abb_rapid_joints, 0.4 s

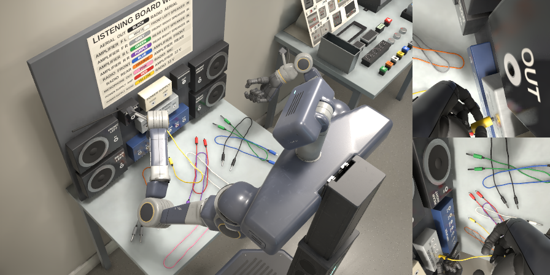R joints 81 50 -55 108 96 -92 138, 449 -249 330, 53 85 0, 0 0 -100, 13, tips 17 27 106, 18 66 108, 6 44 74, -10 40 66, -21 39 60. L joints 19 60 -56 78 48 -82 154, 625 25 223, 49 -75 -44, 1 -51 86, 0, tips 16 -36 105, 18 -58 108, 7 -45 63, -10 -43 56, -22 -42 51. Torso joints 570. Base. Camera -272 718 1571, 42 -45 -79, -71 -70 2
T_ROB_R: MoveAbsJ [81.3,50.3,-55.0,107.8,95.6,-91.8,137.9], vmax, fine, tool0;
T_ROB_R: g_MoveTo 12.5;
T_ROB_R: Set_thumb [17.0,27.3,106.2];
T_ROB_R: Set_index [17.6,66.0,107.7];
T_ROB_R: Set_middle [6.1,43.6,74.1];
T_ROB_R: Set_ring [-10.0,40.1,66.4];
T_ROB_R: Set_little [-21.5,38.8,60.0];
T_ROB_L: MoveAbsJ [19.2,59.6,-55.9,77.6,48.1,-82.2,153.8], vmax, fine, tool0;
T_ROB_L: g_MoveTo 0.3;
T_ROB_L: Set_thumb [16.3,-36.1,105.2];
T_ROB_L: Set_index [18.2,-58.1,108.5];
T_ROB_L: Set_middle [6.7,-44.7,62.6];
T_ROB_L: Set_ring [-10.4,-43.1,56.0];
T_ROB_L: Set_little [-22.0,-41.8,50.9];
Set_torso [569.9];
Set_base [0.0,0.0,0.0];

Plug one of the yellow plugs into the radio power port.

T_ROB_R: MoveAbsJ [81.3,50.3,-55.1,107.7,95.5,-91.8,137.9], vmax, fine, tool0;
T_ROB_R: Set_thumb [17.0,27.2,106.2];
T_ROB_R: Set_index [17.3,65.5,107.8];
T_ROB_R: Set_middle [6.0,43.7,74.8];
T_ROB_R: Set_ring [-10.0,40.4,66.6];
T_ROB_R: Set_little [-21.1,39.2,60.3];
T_ROB_L: MoveAbsJ [19.3,59.3,-55.9,78.0,47.4,-81.8,153.8], vmax, fine, tool0;
T_ROB_L: g_MoveTo 0.5;
T_ROB_L: Set_thumb [19.3,-45.2,100.7];
T_ROB_L: Set_index [20.7,-46.6,101.5];
T_ROB_L: Set_middle [6.8,-44.5,63.3];
T_ROB_L: Set_ring [-10.3,-42.5,55.6];
T_ROB_L: Set_little [-21.3,-41.0,51.6];
Set_base [-0.1,0.0,0.0];
